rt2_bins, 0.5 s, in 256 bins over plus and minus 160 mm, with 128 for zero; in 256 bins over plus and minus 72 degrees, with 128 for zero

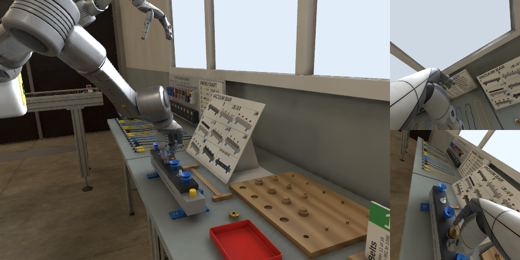R 497 -416 96, 0 0 -100, 79 61 0, 21, tips 14 25 134, 16 77 135, 7 47 79, -11 43 71. L 674 -29 506, 0 0 -100, -100 0 0, 104, tips 9 10 133, 25 -112 135, 6 -113 135, -11 -113 131. Camera 86 -1242 415, 51 82 -24, 84 -54 -5

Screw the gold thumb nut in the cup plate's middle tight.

0 128 129 128 128 128 128 217 129 131 129 128 124 128 128 128 128 128 128 128 128 128 128 128 128 128 0 128 128 128 128 128 128 128 128 128 128 128 128
